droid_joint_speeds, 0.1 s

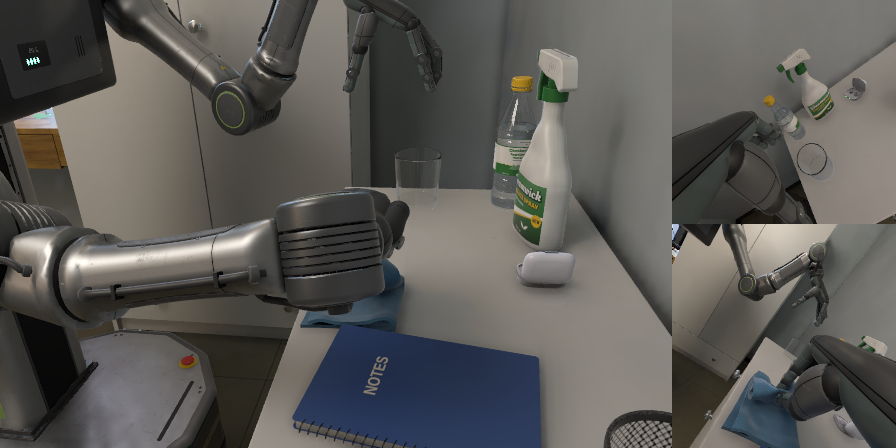R joints 40 34 60 97 -98 -80, 683 -313 50, 1 47 -88, 2 88 47, 0, tips 13 47 147, 20 64 150, 8 54 74, -12 51 67, -26 49 60. L joints 55 -10 100 -13 -116 12, 708 44 207, 0 0 -100, -100 0 0, 114, tips 18 13 147, 25 -124 148, 5 -124 149, -15 -125 145, -33 -123 122. Torso joints 648. Camera 757 -850 364, -15 89 -42, 99 15 -4

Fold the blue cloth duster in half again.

[-0.02, 0.00, 0.06, -0.04, 0.02, 0.02, 1.00, 0.000, 0.000, 0.000, 0.000, 0.000, 0.000, 0.000, 0.000, 0.000, 0.000, 0.000, 0.000, 0.000, 0.000, 0.000, 0.00, 0.00, 0.00, 0.00, 0.00, 0.00, 0.00, 0.000, 0.000, 0.000, 0.000, 0.000, 0.000, 0.000, 0.000, 0.000, 0.000, 0.000, 0.000, 0.000, 0.000, 0.000, 0.000]
